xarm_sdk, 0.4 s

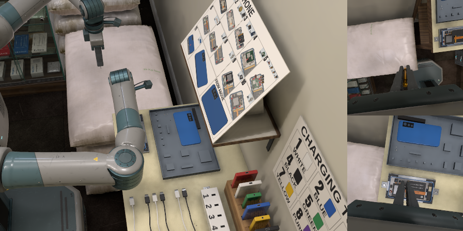R 575 32 35, 17 -1 -99, -1 -100 0, 7. L 470 292 141, 0 0 -100, 0 -100 0, 10. Base. Camera 474 -846 1219, 17 59 -79, 98 -21 5
right.set_servo_cartesian([575.1, 32.4, 35.2, 179.8, -9.8, -0.7])
right.set_gripper_position(49)
left.set_servo_cartesian([470.4, 292.0, 140.8, 179.9, 0.0, 0.1])
left.set_gripper_position(69)
base.move(0.0, 0.0, 0.0)

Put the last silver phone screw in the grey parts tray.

right.set_servo_cartesian([575.2, 32.1, 29.8, 179.8, -9.9, -0.7])
right.set_gripper_position(58)
left.set_gripper_position(0)
base.move(0.1, 0.0, 0.0)
